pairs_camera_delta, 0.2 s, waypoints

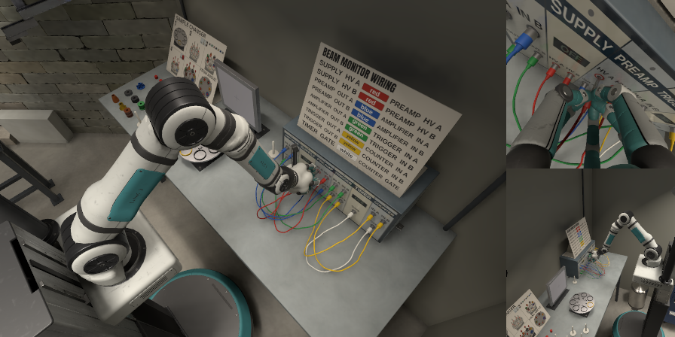R 201 32 1069, 56 0 83, 48 81 -33, 6, tips 0 -10 143, 10 -3 143, 5 7 142, -5 15 145, -12 -8 145. Base. Camera 1064, -7 -56 -82

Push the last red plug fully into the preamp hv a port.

position x=+4 y=-3 z=+2 grip=-6 thumb thumb_x=+0 thumb_y=+5 thumb_z=-3 index index_x=-8 index_y=+3 index_z=-4 middle middle_x=-4 middle_y=-6 middle_z=-4 ring ring_x=+3 ring_y=-13 ring_z=-7 little little_x=+10 little_y=+8 little_z=-6 | base forward=+0 left=+0 turn_left=+0.0
